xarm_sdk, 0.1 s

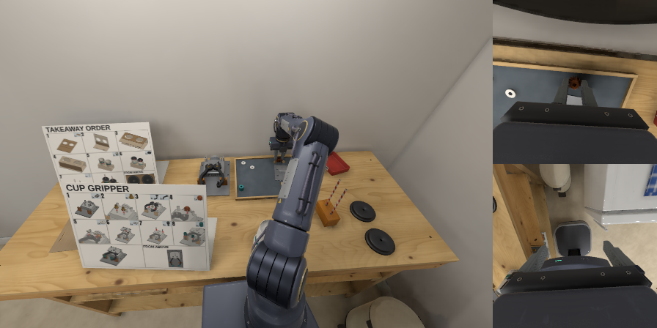R 374 -49 254, 0 0 -100, 0 -100 0, 110. L 220 764 35, 0 7 -100, 100 -3 0, 23. Base. Head 84 45. Camera -19 83 688, 7 70 -71, 99 -11 0
right.set_servo_cartesian([373.8, -49.4, 253.7, 179.9, 0.1, 0.0])
right.set_gripper_position(850)
left.set_servo_cartesian([219.9, 764.1, 35.5, 179.8, -4.0, 88.2])
left.set_gripper_position(180)
base.move(0.0, 0.0, 0.0)
head.move(83.9, 44.9)

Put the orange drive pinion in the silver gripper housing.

right.set_servo_cartesian([373.8, -49.5, 253.7, 180.0, 0.1, 0.0])
left.set_servo_cartesian([219.6, 764.2, 35.2, 179.8, -4.1, 88.2])
left.set_gripper_position(2)
